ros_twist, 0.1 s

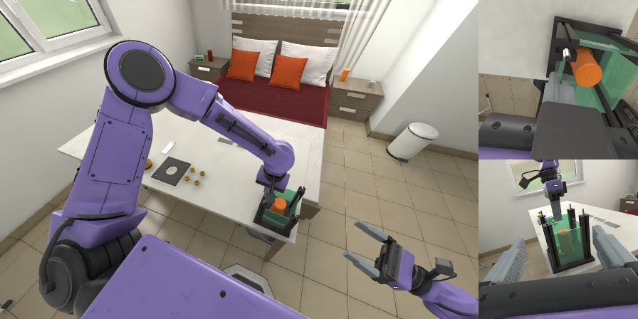R 356 -227 189, 28 96 4, 96 -28 0, 94. L 422 44 147, 0 0 -100, -3 -100 0, 3. Base. Camera 120 30 688, 58 25 -77, 39 -92 0

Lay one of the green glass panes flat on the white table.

right_twist: {linear: {x: 0.000, y: 0.000, z: 0.000}, angular: {x: 0.00, y: 0.00, z: 0.00}}
right_gripper: {position: 0.094}
left_twist: {linear: {x: -0.004, y: -0.001, z: 0.024}, angular: {x: 0.00, y: 0.00, z: 0.00}}
left_gripper: {position: 0.000}
cmd_vel: {linear: {x: 0.000, y: 0.000}, angular: {z: 0.00}}
